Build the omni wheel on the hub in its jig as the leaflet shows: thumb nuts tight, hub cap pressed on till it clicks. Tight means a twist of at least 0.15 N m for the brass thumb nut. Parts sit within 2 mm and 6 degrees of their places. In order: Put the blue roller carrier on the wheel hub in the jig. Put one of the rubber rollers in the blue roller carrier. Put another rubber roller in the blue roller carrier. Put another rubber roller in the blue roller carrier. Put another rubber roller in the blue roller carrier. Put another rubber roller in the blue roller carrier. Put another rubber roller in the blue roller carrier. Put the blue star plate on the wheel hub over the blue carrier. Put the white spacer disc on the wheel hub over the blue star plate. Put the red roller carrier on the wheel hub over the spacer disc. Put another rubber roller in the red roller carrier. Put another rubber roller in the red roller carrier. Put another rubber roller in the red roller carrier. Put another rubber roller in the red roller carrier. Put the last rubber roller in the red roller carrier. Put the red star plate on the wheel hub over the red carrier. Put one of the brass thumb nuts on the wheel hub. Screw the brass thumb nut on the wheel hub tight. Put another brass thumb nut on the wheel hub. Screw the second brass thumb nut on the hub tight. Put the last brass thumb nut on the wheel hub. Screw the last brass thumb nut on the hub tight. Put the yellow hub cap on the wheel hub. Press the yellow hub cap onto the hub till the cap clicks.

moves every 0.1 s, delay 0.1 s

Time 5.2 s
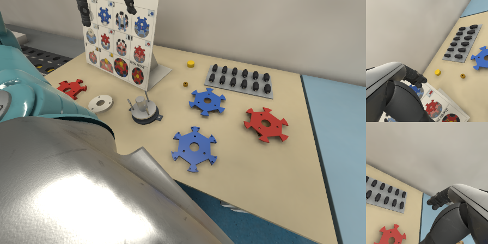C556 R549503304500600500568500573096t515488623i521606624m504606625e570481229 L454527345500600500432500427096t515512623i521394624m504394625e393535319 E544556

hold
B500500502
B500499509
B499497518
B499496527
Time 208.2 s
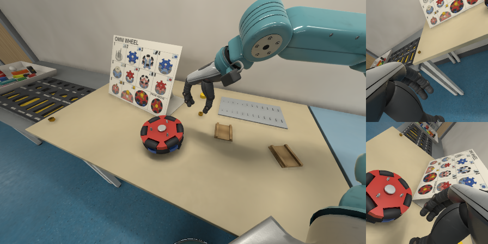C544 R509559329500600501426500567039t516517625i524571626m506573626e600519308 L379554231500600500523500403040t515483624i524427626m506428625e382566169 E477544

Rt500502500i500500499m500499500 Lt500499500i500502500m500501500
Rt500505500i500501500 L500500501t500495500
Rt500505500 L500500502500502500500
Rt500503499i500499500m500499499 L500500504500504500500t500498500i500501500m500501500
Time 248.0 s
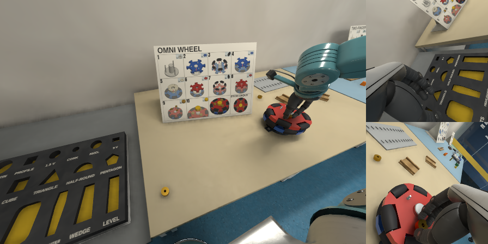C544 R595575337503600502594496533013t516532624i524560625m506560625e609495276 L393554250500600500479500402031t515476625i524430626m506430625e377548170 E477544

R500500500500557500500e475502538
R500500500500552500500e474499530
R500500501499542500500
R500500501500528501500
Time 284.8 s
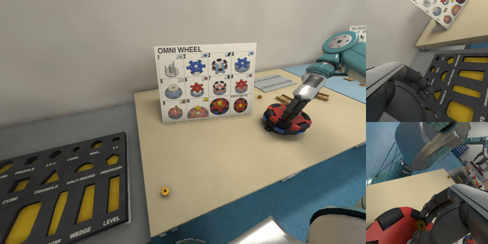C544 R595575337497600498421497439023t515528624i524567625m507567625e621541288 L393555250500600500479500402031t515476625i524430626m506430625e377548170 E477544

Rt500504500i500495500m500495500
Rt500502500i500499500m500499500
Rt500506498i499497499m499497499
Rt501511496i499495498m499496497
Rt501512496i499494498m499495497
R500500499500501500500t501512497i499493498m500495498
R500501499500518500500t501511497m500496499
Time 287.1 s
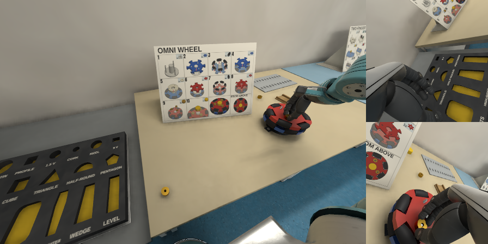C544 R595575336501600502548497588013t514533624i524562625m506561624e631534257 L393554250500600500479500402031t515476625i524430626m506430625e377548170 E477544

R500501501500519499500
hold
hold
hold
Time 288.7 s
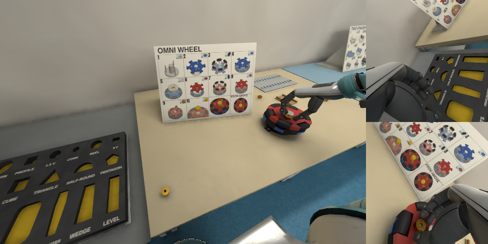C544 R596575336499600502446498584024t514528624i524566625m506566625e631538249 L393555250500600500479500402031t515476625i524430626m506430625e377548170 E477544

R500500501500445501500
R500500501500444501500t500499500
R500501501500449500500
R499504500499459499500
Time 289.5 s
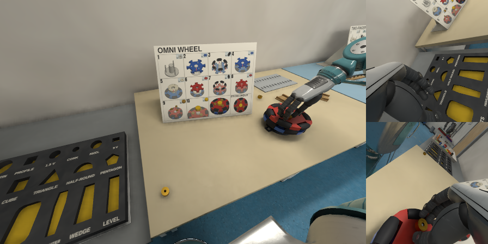C544 R595576337497600498402496480025t515526624i524567625m506567626e626541278 L393554250500600500479500402031t515476625i524430626m506430625e377548170 E477544

hold
R501502500
Ri500502501
Rt500506500i500497501m500494500
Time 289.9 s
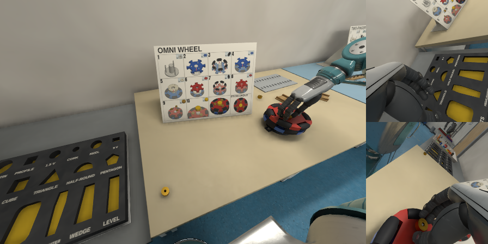C544 R596576337497600498402496480025t515526624i524566625m506567626e626541278 L393554250500600500479500402031t515476625i524430626m506430625e377548170 E477544

Rt500511500i500491501m500490500
Rt500504499i500499500m500498499
Rt501511497i499495498m500495498
Rt502521492i498489496m500490495
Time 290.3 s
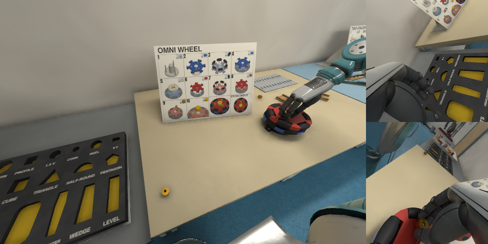C544 R596576337497600498402497480014t515533624i524562626m506561625e626541278 L393554250500600500479500402031t515476625i524430626m506430625e377548170 E477544

Rt503526490i498486495m500486494
R499500499501507500500
R499500499501520500500
R500500498501529501500t503522491m499490496
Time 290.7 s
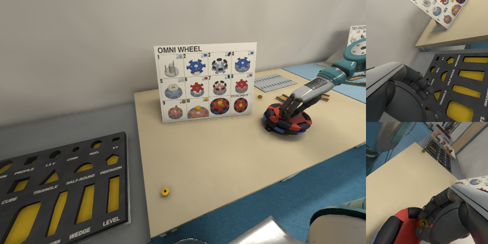C544 R596576337497600499401497484008t515536623i524560625m507558624e627541276 L393554250500600500479500402031t515476625i524430626m506430625e377548170 E477544

R500500499501533501500e509502466
R500500499501534500500
R500500499501534500500t505521491m499489495
R500500499500534501500
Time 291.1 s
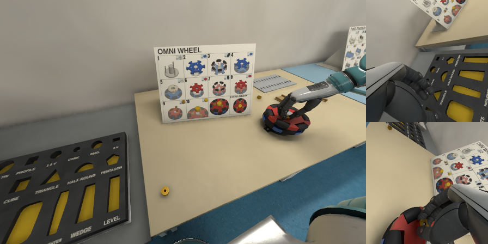C544 R595578337497600501404497528006t513538623i523558624m506558625e630542264 L392555250500600500479500402031t515476625i524430626m506430625e377548170 E477544

R500500500500533501500
R500500500500533500500
R500500500500534500500
R500500500500530501500e499493481
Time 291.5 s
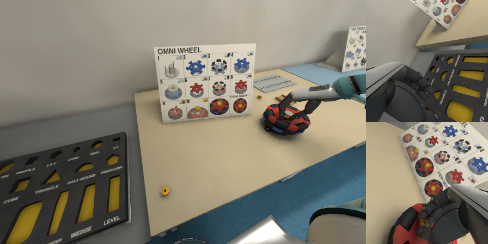C544 R595577337498600503432497573008t514536623i524560625m506559625e631540253 L392555250500600500479500402031t515476625i524430626m506430625e378548170 E477544

R500500500501523501500
R500500500500515500500
R501500500500508500500
hold
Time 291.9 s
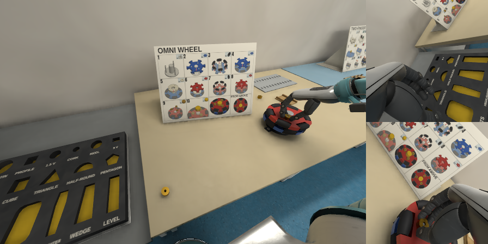C544 R595577336499600503454496589010t513535624i525560625m506560625e631536247 L393555250500600500479500402031t515476625i524430626m506430625e377548170 E477544

hold
Rt507524490i497487496
hold
hold
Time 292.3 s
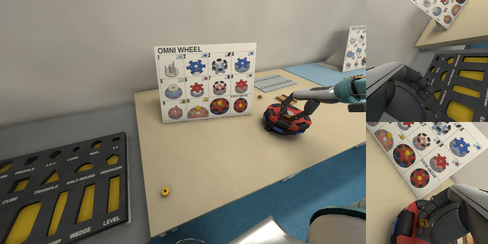C544 R595577336499600504457496590010t514535624i525561625m506560625e631536246 L393555250500600500479500402031t515476625i524430626m506430625e377548170 E477544

R500500501t504516495i497491497m500491496
R500499502499497500500t500504499i499498499m500498499
R500496502499480500500t500499500i500501500m500501500
R501493502500461500500i500502500m500502500e501512525
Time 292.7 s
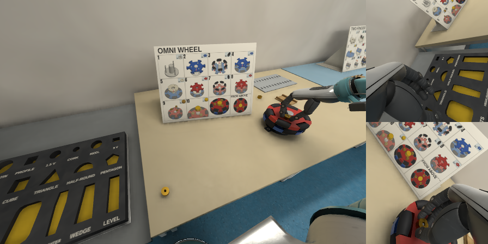C544 R595576337499600503452497588012t514534624i525561625m505560626e631536247 L393555250500600500479500402031t515476625i524430626m506430625e377548170 E477544

R500493502500450500500t499499500i500502500m500502500e500513535
R500496501500448500500t499499500i500502500m500503500e497509544
R499499500500448500500t500494500i500505500m500506500
R499500501500449501500i499504500m501505500
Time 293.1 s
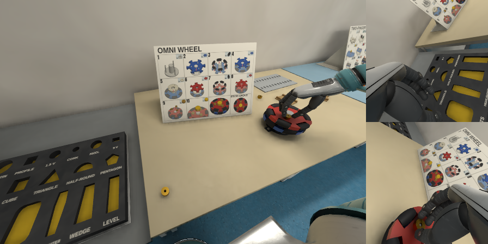C544 R596574337498600501412497547016t514532624i525564626m505563626e631540260 L393554250500600500479500402031t515476625i524430626m506430625e377548170 E477544

R499502501500458501500i499502500m501503500
R499505500499469500500
R500505499499483499500
R500504500
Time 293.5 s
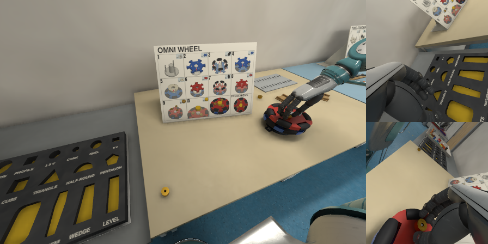C544 R595575337496600499401496486026t514527624i524568626m506568626e627540275 L393554250500600500479500402031t515476625i524430626m506430625e377548170 E477544

R500502500500499500500
R500502500
hold
Ri500501500
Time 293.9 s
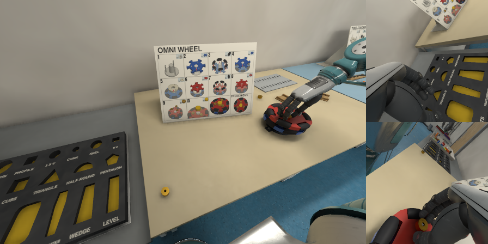C544 R595576337496600499401496483025t515527624i524566625m506568626e627540277 L393554250500600500479500402031t515476625i524430626m506430625e377548170 E477544

hold
hold
Rt500499500i500502500
Rt500502500i500498500m500496499
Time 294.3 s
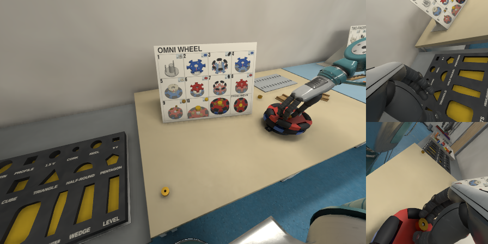C544 R595576337496600499401496483025t515527624i524566625m506568626e627540277 L393554250500600500479500402031t515476625i524430626m506430625e377548170 E477544

Rt500508500i500492500m500491499
Rt500503500i500498500m500499499
Rt501509498i499497499m500496499
Rt502516494i499494497m499493496
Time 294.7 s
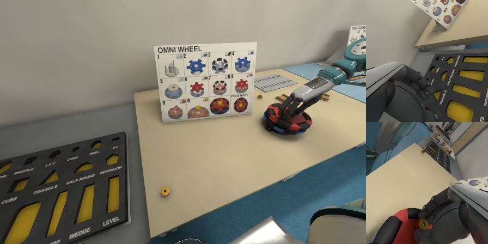C544 R595576337496600499401496483017t515531624i524563625m506564625e627540277 L393554250500600500479500402031t515476625i524430626m506430625e377548170 E477544

Rt503525490i498488496m499487495
R500500500500502500500t502523491
R499500500500513500500
R498500500501526499500t501515495i499492498m500491497
